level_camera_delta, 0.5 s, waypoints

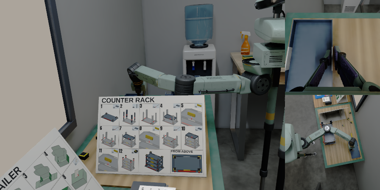R -45 573 1563, 10 87 49, 98 0 -19, 10. Base. Camera 627, -2 33 94, 100 7 0

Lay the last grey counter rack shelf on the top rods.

R500512500500500500501 B500500500
